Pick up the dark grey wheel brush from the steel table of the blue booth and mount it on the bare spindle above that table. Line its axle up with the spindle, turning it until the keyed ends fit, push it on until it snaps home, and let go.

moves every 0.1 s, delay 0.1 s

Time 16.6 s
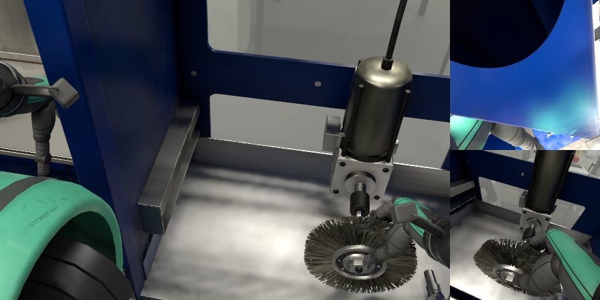C545 R557665361459590511520498598025t515518625i529557626m504559625r487559622l472556610e522626266 L438630382499600499480499402096t515512623i521394624m504394625r487393622l472396602e378642333

R492495501498500490500t505541486
R495497500498500493500i497481492l501499500e501495492
R497498500499500496500t503538487e502496495
hold
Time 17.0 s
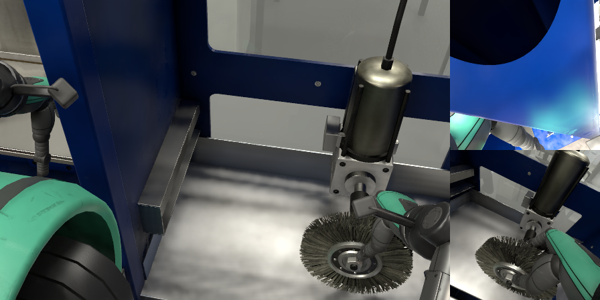C545 R554664361474596508520498598025t516520625i523561627m504560625r487558621l471555609e521625261 L438630382499600499480499402096t515512623i521394624m504394625r487393622l472396602e378642333

Rt503537487
Rr501496498
Rt502537488
R502500499501498500500
R503501498502497500500
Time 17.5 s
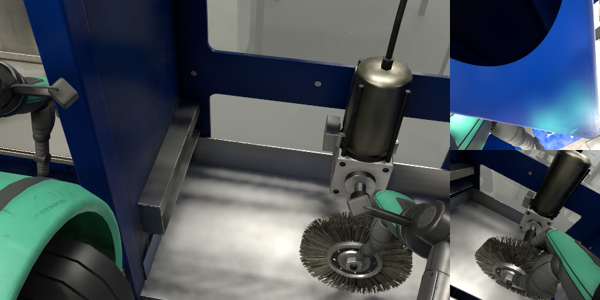C545 R554663361475597508520497598025t516520625i524560627m504560625r488558621l472555610e522624261 L438630382499600499480499402096t515512623i521394624m504394625r487393622l472396602e379642333

R504501498503497500500
R503500499502498499500
hold
R500499499
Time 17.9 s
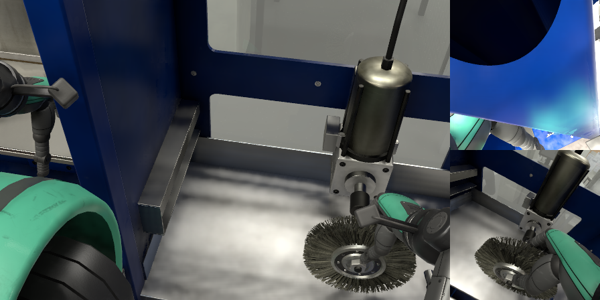C545 R556664361475596510516494599025t515520625i524560627m504560625r488558621l472555610e521625261 L438630382499600499480499402096t515512623i521394624m504394625r487393622l472396602e379642333

Rt503537488i496480491r500497499l502500499
hold
R500499500
R500501501
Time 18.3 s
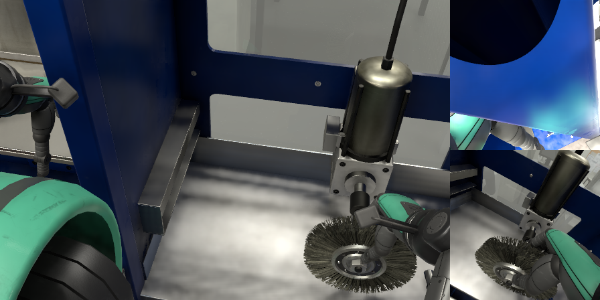C545 R556664360476596510516494599025t515520625i523560626m504560625r487559621l473555609e521625261 L438630382499600499480499402096t515512623i521394624m504394625r487393622l472396602e379642333

R500502502r501496499l499500500
R501502502
R501501501
R500501501
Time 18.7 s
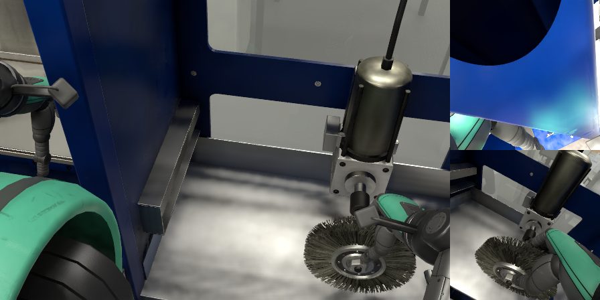C545 R556665361476597510516494599025t515520625i523560626m504560625r488558622l473555609e521625262 L438630382499600499480499402096t515512623i521394624m504394625r487393622l472396602e379642333

R500501502
R500501502
R501500502
R501499502
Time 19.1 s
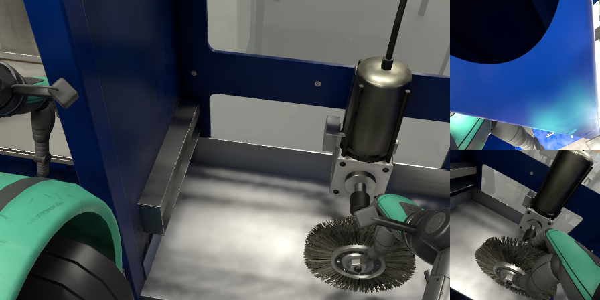C545 R556666362476597510516494599025t515519625i523560626m504559625r488558622l473555609e521625263 L438630381499600499480499402096t515512623i521394624m504394625r487393622l472396602e379642333

R500498503
hold
R500499502501500500500
hold
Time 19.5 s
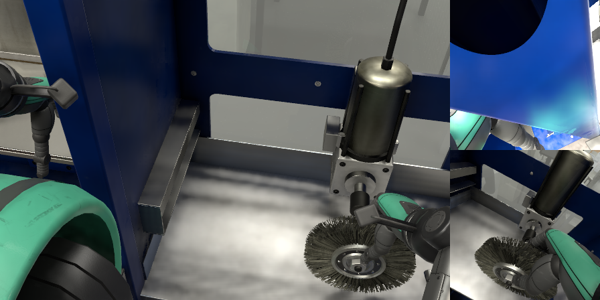C545 R556666362476597509516495599025t515519625i522559626m504559625r488558621l473555609e522625263 L438630381499600500480499402096t515512623i521394624m504394625r487393622l472396602e379642333

hold
R500499501
R499498499
R499498498
R499498498
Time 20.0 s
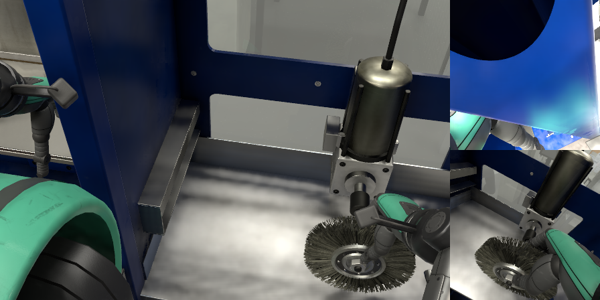C545 R556666362476596510516494599025t515519625i522560626m504559625r488558621l473555609e521625263 L438630381499600499480499402096t515512623i521394624m504394625r487393622l472396602e378642333

R499499498
hold
hold
hold
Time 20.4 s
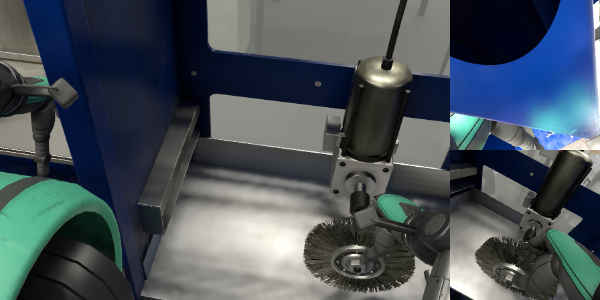C545 R556666362476596510516494599025t515519625i522560626m504559625r488558622l473555609e521625262 L438630381499600499479499402096t515512623i521394624m504394625r487393622l472396602e379642333

hold
R500498501i497479491
R500498502
R500499502
R500499502i502481493
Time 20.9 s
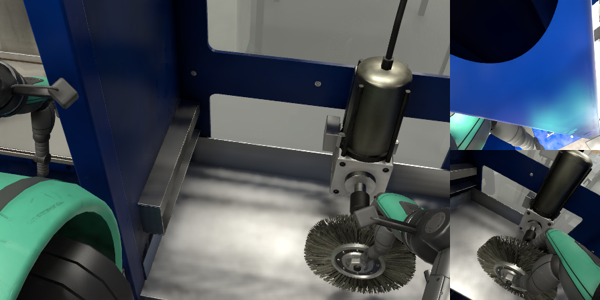C545 R556666362475596510516494599025t515519625i517560626m504559625r488557621l473555609e521625262 L438630381499600499480499402096t515512623i521394624m504394625r487393622l472396602e379642333

R501499503
hold
Ri500480492m501491496
hold
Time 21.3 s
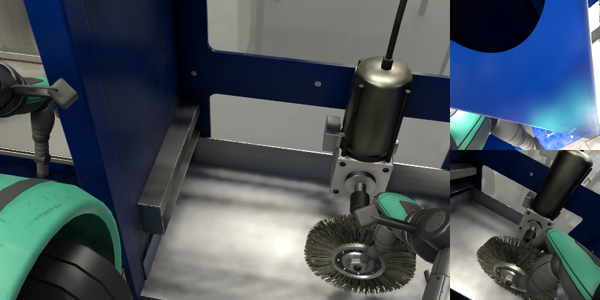C545 R556666362475596510516494599025t515519625i521560626m504559625r488557621l473555609e522625263 L438630381499600500480499402096t515512623i521394624m504394625r487393622l472396602e379642333

hold
R499499499
R499499497t502538487i498479491m500492496r500499500
R498498496
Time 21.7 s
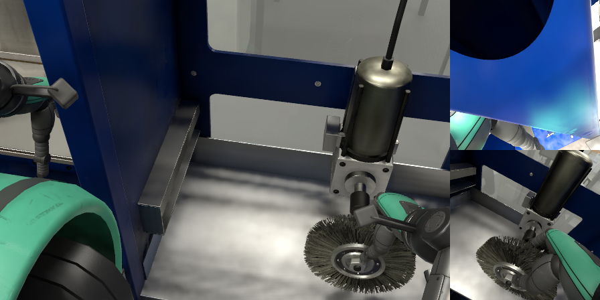C545 R556666362476596510516494599025t515519625i522560626m505559625r488557621l473555609e521625263 L438630381499600499480499402096t515512623i521394624m504394625r487393622l472396602e378642333

R497496496
R497496498r500496498
R498497499
L499501500
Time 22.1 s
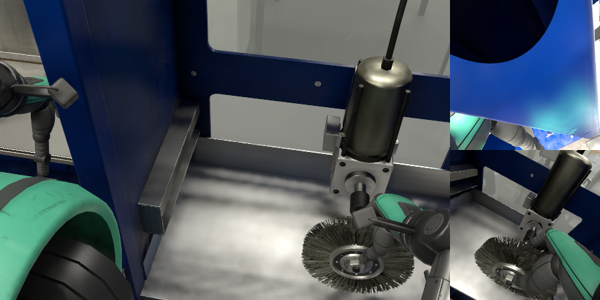C545 R555665361476596510516494599025t514519625i523560626m504559625r488558622l473555609e521625261 L438630381499600499480499402096t515512623i521394624m504394625r487393622l472396602e379642333

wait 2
R500498499
hold
R501499501
R502500502
R502500502t505537488i497478490
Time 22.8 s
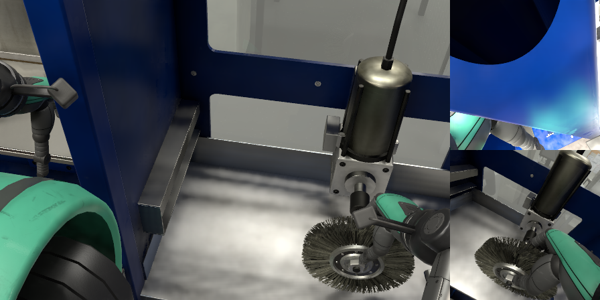C545 R555665361476596510516494599025t514519625i523560626m504559625r488558622l473555609e521625261 L438630382499600499480499402096t515512623i521394624m504394625r487393622l472396602e378642333

R501500501
R501500501i495477489
R501500501i492477489m500492497
R501500501
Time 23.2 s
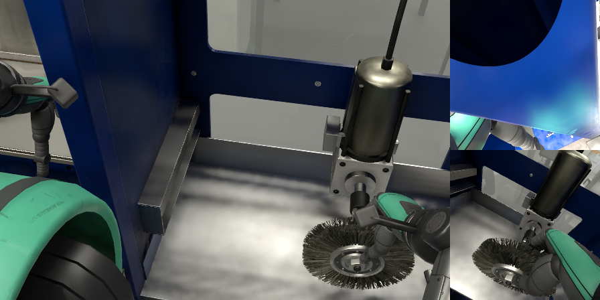C545 R556665362476596510516494599025t515519625i523559626m504559625r488558621l473556609e521625262 L438630382499600499480499402096t515512623i521394624m504394625r487393622l472396602e378642333

R500500501t505539487i498480491m501492497r500497499
R500500501
Rt505538487i500482492
R501500502 L500501500
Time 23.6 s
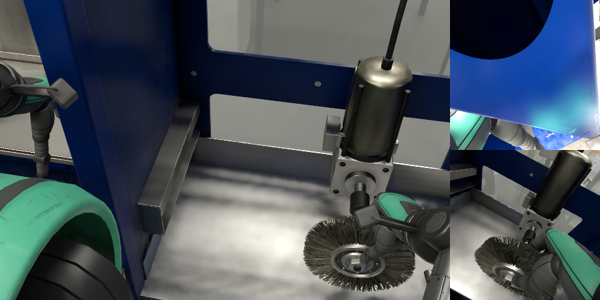C545 R556666362476596510516494599025t515519625i518559625m505558625r487557621l473555609e521625263 L438630381499600500480499402096t515512623i521394624m504394625r487393622l472396602e378642333

R501500503
R501499503500500500500
Rt502538487i501482493m500494497
hold
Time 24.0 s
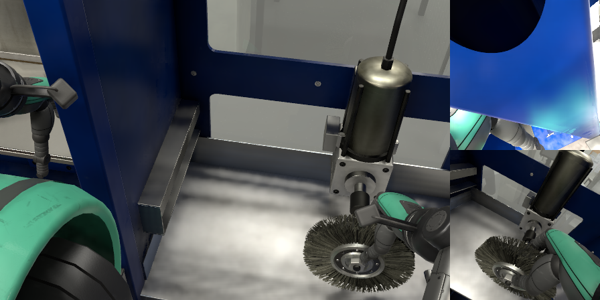C545 R556666362475596510515494599025t516518625i519559625m505558625r487557621l473555609e522625263 L438630381499600500480499402096t515512623i521394624m504394625r487393622l472396602e378642333

hold
R500499502
R499499501
R499499500
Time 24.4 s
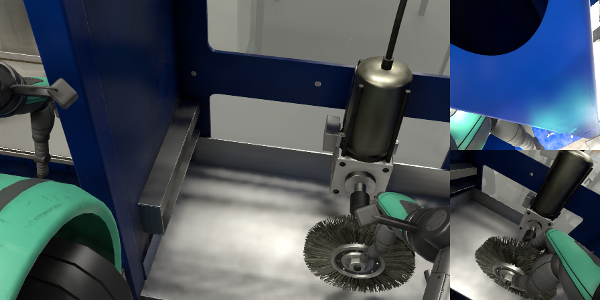C545 R556666362475596510515494599025t516519625i520559626m505558625r487557621l473555609e522625263 L438630381499600500480499402096t515512623i521394624m504394625r487393622l472396602e379642333

R499499500
R499499500i500480492
R499498500
hold
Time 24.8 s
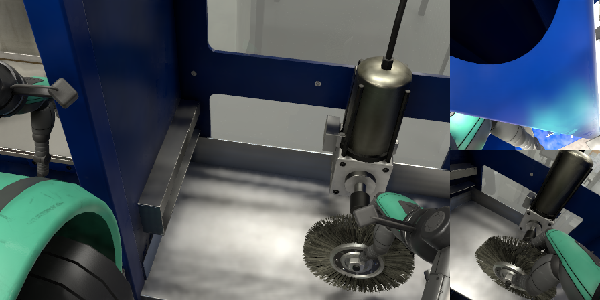C545 R556666362476596510516494599025t516519625i521560626m505559625r487558621l473555609e521625263 L438630381499600499480499402096t515512623i521394624m504394625r487393622l472396602e379642333

R499499500t501537487i498478490
hold
hold
R499499501i496477489r501497499
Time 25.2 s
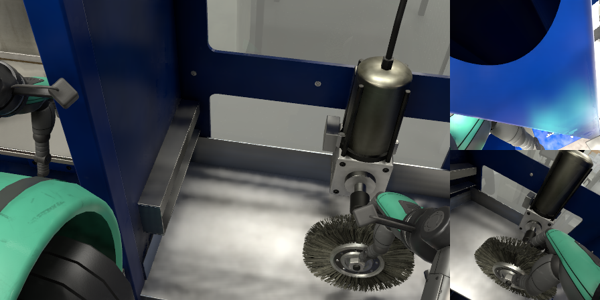C545 R556666362476596510516494599025t516519625i524560626m505559625r487558621l473555609e521625263 L438630382499600499480499402096t515512623i521394624m504394625r487393622l472396602e379642333

R499499502
R500498503i498478490
R501498502i501481492
R501499501
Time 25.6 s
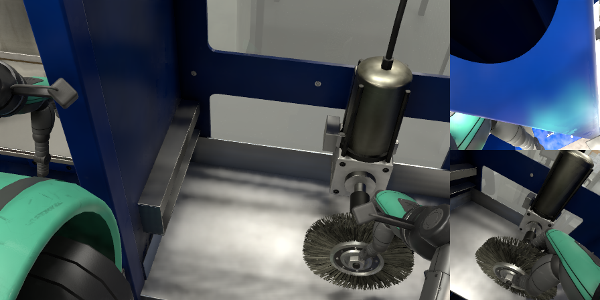C545 R556665363476596510516494599025t515519625i521560626m504559625r488558621l473555609e522625263 L438630382499600499480499402096t515512623i521394624m504394625r487393622l472396602e378642333

Ri498478491r500497499
hold
Ri503481492
R501499501
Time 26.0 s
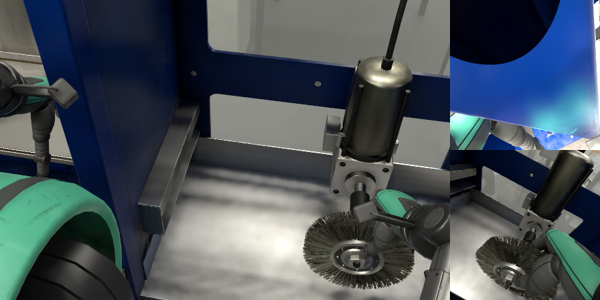C545 R556666364476596510516494599025t515520625i515560626m504559625r487558622l473555609e522625264 L438630382499600499480499402096t515512623i521394624m504394625r487393622l472396602e378642333

R502500504501499500500
R503500508501498500500t501537488i499479491m500492497
R503499511
R503499512
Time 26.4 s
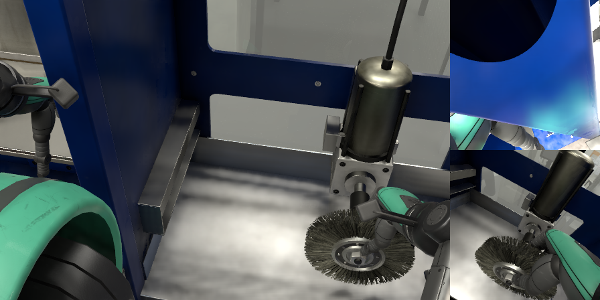C545 R557666366475596511514493599025t515520625i518560626m504559625r487558622l473556609e523625266 L438630381499600499480499402096t515512623i521394624m504394625r487393622l472396602e379642333

R502499511i502480492
R502499509
R502499507
R501499507
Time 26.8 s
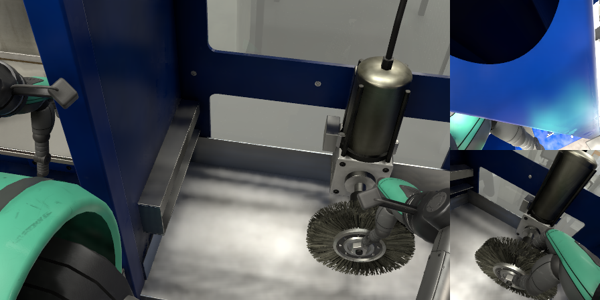C545 R558666370475596510514493599025t515519625i518559625m504559625r487558621l473555609e524625270 L438630381499600500479499402096t515512623i521394624m504394625r487393622l472396602e379642333

R501499507501500499500
R501499506t501539487i502483493m501495498
hold
hold
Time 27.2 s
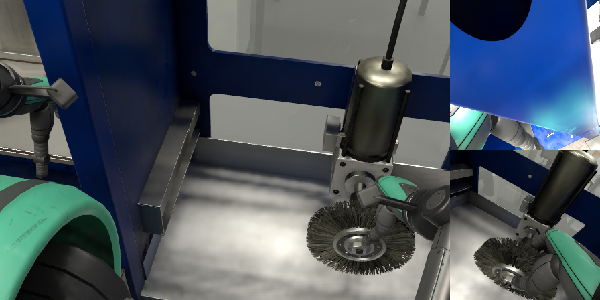C545 R558666371476596510514493599025t515517625i520557625m505557624r488556621l473555609e525624271 L438630381499600500480500402096t515512623i521394624m504394625r487393622l472396602e379642333

R499499502t500540487i499483493m500497499r500499500
R498499498
R498499493
R497499492i498481491m500495498r500498499
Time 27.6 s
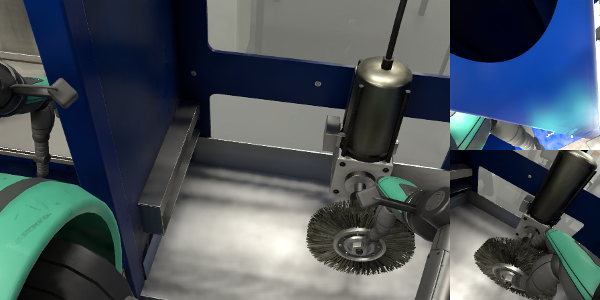C545 R558666370476597511514493599025t515519625i521559626m505559625r487558622l473555609e524625270 L438630382499600499480499402096t515512623i521394624m504394625r487393622l472396602e378642333

R497499494
R498500494t500535488i500477491m500491497r501494498
hold
hold
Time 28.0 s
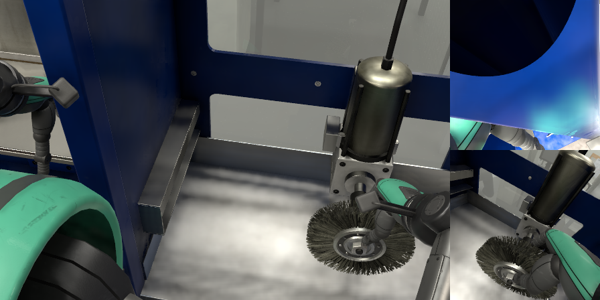C545 R558666369476596512514491599025t514522625i520562627m504562626r487560622l472557609e523625269 L438631382499600499480499402096t515512623i521394624m504394625r487393622l472396602e378642333

R498502496t500526493i499481493m500492497r501495498
R498502497t499509498i499493498m500497499r500498499l500499500
Rt499500500i499500500m500501500r500501500l500501500
R498501498t500499500i500501500m500501500r500501500l500501500
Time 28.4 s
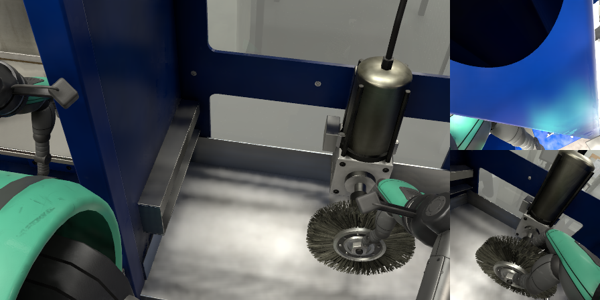C545 R558666369476596512514491599026t515521625i520563627m504562626r487561622l472557609e523625269 L438630381499600499479499402096t515512623i521394624m504394625r487393622l472396602e379642333

Rt500498500i500501500m500501500r500501500l500502500
R499502498t500497499i500501499m500501499r500502500l500502500
Rt500496499i500505498m500506499r500506499l499506500
R499501498t500494500i500512498m500511499r501509499l500513500
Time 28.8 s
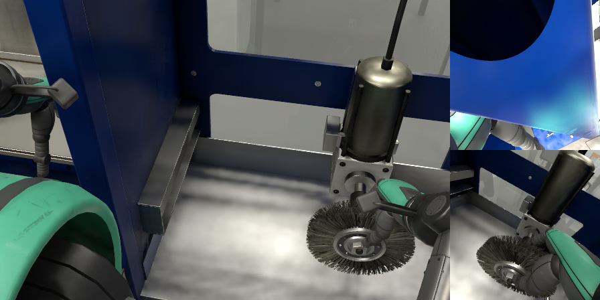C545 R558666369476596511514492599032t515519624i520567627m504566626r487564623l473560610e524625269 L438630381499600499480499402096t515512623i521394624m504394625r487393622l472396602e379642333

R501496498t500492500i500516498m500515499r500514499l498519500
R503490498t500489500i501515499m500515499r500516500l499520500
R505481497t500493500i501509500m500510500r500513500l501512500
R507474497t500497500i501503501
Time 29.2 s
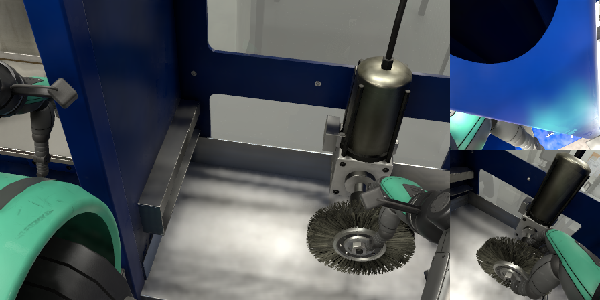C545 R558662368476596511514492599060t515508624i521584625m504583625r487582622l471583610e524624268 L438630382499600499480499402096t515512623i521394624m504394625r487393622l472396602e378642333

R508470496l501503499
R508468495t500501500
R508466490
R506466484l500501500
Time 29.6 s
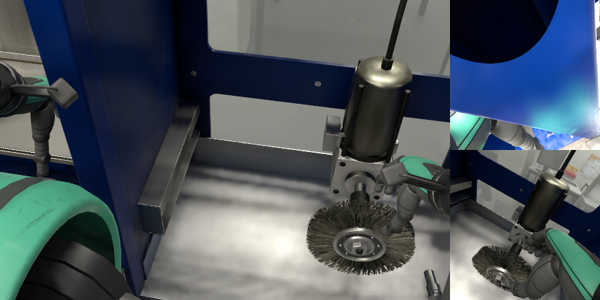C545 R562649366476596511514492599063t514508624i521586626m504586625r488586622l472587609e527620268 L438630381499600499480499402096t515512623i521394624m504394625r487393622l472396602e378642333

R503471476
R501479473
R500489482
hold
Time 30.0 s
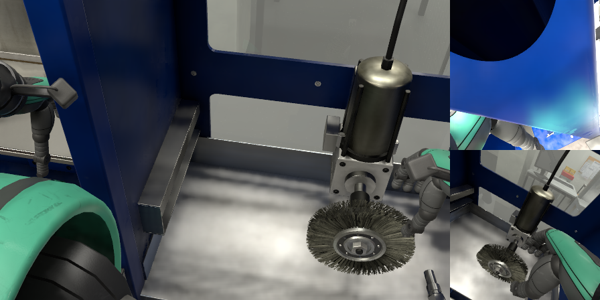C545 R563637357476596512514491599063t514508624i521586626m504586625r488586622l472588609e527618263 L438630381499600499480499402096t515512623i521394624m504394625r487393622l472396602e379642333

R500502499
R500502500
hold
hold
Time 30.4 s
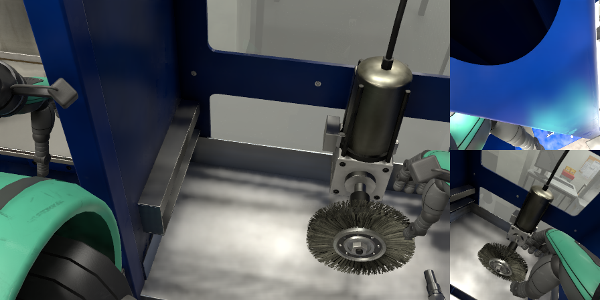C545 R563637356476596511514492599063t514508624i521586626m504586625r488586622l472588609e527618262 L438630382499600499480499402096t515512623i521394624m504394625r487393622l472396602e379642333

hold
hold
hold
hold
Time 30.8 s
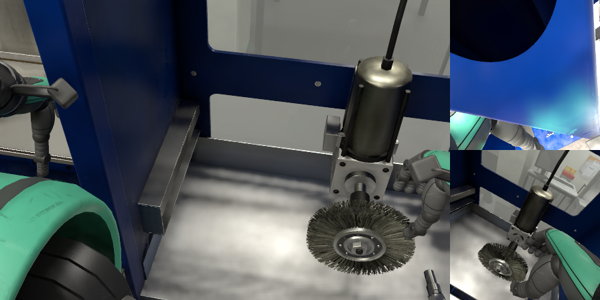C545 R563637356476596511514492599063t514508624i521586626m504586625r488586622l472588609e527618262 L438630381499600499480499402096t515512623i521394624m504394625r487393622l472396602e379642333

hold
hold
hold
hold
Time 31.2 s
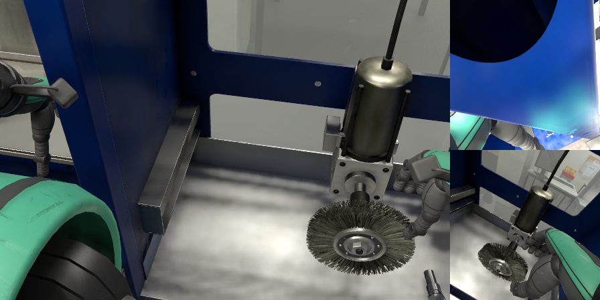C545 R563637356476596511514492599063t514508624i521586626m504586625r488586622l472588609e527618262 L438630381499600499480499402096t515512623i521394624m504394625r487393622l472396602e379642333

done
